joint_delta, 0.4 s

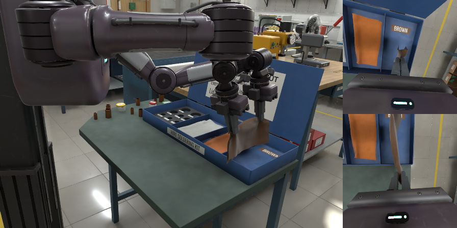R joints 92 8 -101 85 -72 -11 130, 522 44 188, 27 7 -96, 58 -81 11, 8. L joints 46 -8 10 61 -55 -102 88, 655 146 187, 15 -3 -99, 58 -80 11, 2. Torso joints 787. Base. Camera 225 -737 562, 11 92 -37, 99 -11 3

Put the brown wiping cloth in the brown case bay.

R501506501511499497505496 L495495502511497493502498 B558560456
